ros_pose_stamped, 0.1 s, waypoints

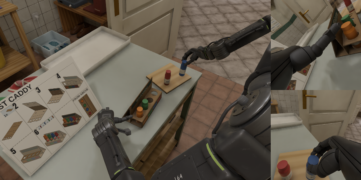R 440 -367 146, 42 37 -83, 66 -75 0, 19, tips 13 23 104, 20 54 106, 5 55 105, -8 35 47, -18 35 43. L 525 124 80, 17 -18 -97, -67 70 -24, 38, tips 98 -39 41, 22 -87 105, 4 -93 105, -11 -94 101, -28 -77 91. Base. Camera 128 490 838, 41 -56 -72, -80 -60 1
right_pose: {position: {x: 0.4403, y: -0.3671, z: 0.1455}, orientation: {x: -0.895, y: -0.336, z: -0.273, w: 0.103}}
right_gripper: {position: 0.0195}
right_thumb: {thumb_x: 0.0128, thumb_y: 0.0228, thumb_z: 0.1042}
right_index: {index_x: 0.0204, index_y: 0.0545, index_z: 0.1056}
right_middle: {middle_x: 0.0047, middle_y: 0.0553, middle_z: 0.1047}
right_ring: {ring_x: -0.0084, ring_y: 0.0351, ring_z: 0.0475}
right_little: {little_x: -0.0184, little_y: 0.0349, little_z: 0.0426}
left_pose: {position: {x: 0.5250, y: 0.1237, z: 0.0800}, orientation: {x: -0.368, y: 0.922, z: -0.113, w: 0.045}}
left_gripper: {position: 0.0381}
left_thumb: {thumb_x: 0.0984, thumb_y: -0.0389, thumb_z: 0.0409}
left_index: {index_x: 0.0217, index_y: -0.0865, index_z: 0.1052}
left_middle: {middle_x: 0.0036, middle_y: -0.0928, middle_z: 0.1048}
left_ring: {ring_x: -0.0107, ring_y: -0.0938, ring_z: 0.1008}
left_little: {little_x: -0.0276, little_y: -0.0773, little_z: 0.0908}
base: {forward: 0.0000, left: 0.0000, turn_left: 0.000}

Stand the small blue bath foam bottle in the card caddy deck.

right_pose: {position: {x: 0.4403, y: -0.3401, z: 0.1502}, orientation: {x: -0.897, y: -0.335, z: -0.271, w: 0.102}}
right_gripper: {position: 0.0060}
right_thumb: {thumb_x: 0.0148, thumb_y: 0.0449, thumb_z: 0.0966}
right_index: {index_x: 0.0183, index_y: 0.0419, index_z: 0.1016}
right_middle: {middle_x: 0.0050, middle_y: 0.0453, middle_z: 0.1010}
right_ring: {ring_x: -0.0085, ring_y: 0.0352, ring_z: 0.0474}
right_little: {little_x: -0.0177, little_y: 0.0336, little_z: 0.0436}
left_pose: {position: {x: 0.5249, y: 0.1243, z: 0.0800}, orientation: {x: -0.364, y: 0.923, z: -0.114, w: 0.045}}
left_gripper: {position: 0.0380}
left_thumb: {thumb_x: 0.0984, thumb_y: -0.0388, thumb_z: 0.0409}
left_index: {index_x: 0.0223, index_y: -0.0874, index_z: 0.1046}
left_middle: {middle_x: 0.0036, middle_y: -0.0927, middle_z: 0.1051}
left_ring: {ring_x: -0.0104, ring_y: -0.0944, ring_z: 0.1010}
left_little: {little_x: -0.0279, little_y: -0.0778, little_z: 0.0908}
base: {forward: -0.0001, left: 0.0001, turn_left: 0.000}
